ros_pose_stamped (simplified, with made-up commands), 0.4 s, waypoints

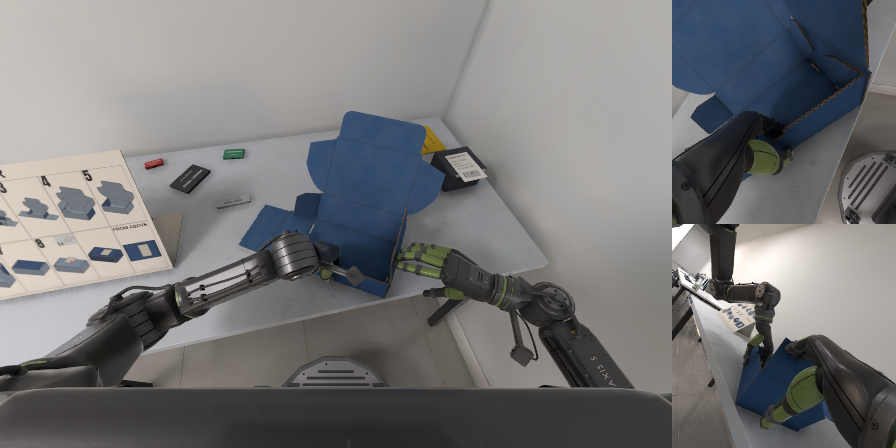R 308 -168 904, 30 67 -68, 27 62 73, 96, tips 15 -12 123, 21 106 124, 4 107 125, -12 106 122, -28 105 102. L 344 20 829, -19 2 -98, -91 36 18, 43, tips 22 -50 120, 21 -104 125, 4 -112 125, -12 -107 121, -28 -103 103. Base. Head 0 55. Camera 91 -1 1418, 57 0 -82, 0 -100 0
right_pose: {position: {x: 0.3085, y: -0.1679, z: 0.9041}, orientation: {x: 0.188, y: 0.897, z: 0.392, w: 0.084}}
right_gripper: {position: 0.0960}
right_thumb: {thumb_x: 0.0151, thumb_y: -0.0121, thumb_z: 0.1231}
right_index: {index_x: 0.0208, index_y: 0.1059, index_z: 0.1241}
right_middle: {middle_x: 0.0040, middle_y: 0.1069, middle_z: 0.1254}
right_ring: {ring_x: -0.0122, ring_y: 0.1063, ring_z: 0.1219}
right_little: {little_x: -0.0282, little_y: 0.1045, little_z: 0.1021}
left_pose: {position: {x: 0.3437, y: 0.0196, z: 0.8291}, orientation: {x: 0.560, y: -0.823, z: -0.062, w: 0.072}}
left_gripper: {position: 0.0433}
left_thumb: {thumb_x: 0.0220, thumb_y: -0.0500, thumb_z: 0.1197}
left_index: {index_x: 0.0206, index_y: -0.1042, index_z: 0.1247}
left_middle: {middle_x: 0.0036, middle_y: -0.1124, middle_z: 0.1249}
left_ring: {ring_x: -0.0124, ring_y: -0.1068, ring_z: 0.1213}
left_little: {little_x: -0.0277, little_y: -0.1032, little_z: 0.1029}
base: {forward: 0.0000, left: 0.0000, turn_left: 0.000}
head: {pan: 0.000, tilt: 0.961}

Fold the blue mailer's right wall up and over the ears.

right_pose: {position: {x: 0.3093, y: -0.1679, z: 0.9036}, orientation: {x: 0.188, y: 0.897, z: 0.391, w: 0.083}}
right_thumb: {thumb_x: 0.0149, thumb_y: -0.0121, thumb_z: 0.1232}
right_index: {index_x: 0.0209, index_y: 0.1066, index_z: 0.1240}
right_middle: {middle_x: 0.0041, middle_y: 0.1068, middle_z: 0.1252}
right_ring: {ring_x: -0.0121, ring_y: 0.1065, ring_z: 0.1219}
right_little: {little_x: -0.0282, little_y: 0.1048, little_z: 0.1023}
left_pose: {position: {x: 0.3419, y: 0.0211, z: 0.8230}, orientation: {x: 0.560, y: -0.820, z: -0.077, w: 0.086}}
left_gripper: {position: 0.0666}
left_thumb: {thumb_x: 0.0168, thumb_y: -0.0267, thumb_z: 0.1258}
left_index: {index_x: 0.0206, index_y: -0.1061, index_z: 0.1244}
left_middle: {middle_x: 0.0038, middle_y: -0.1073, middle_z: 0.1270}
left_little: {little_x: -0.0280, little_y: -0.1047, little_z: 0.1024}
base: {forward: 0.0000, left: -0.0001, turn_left: 0.000}
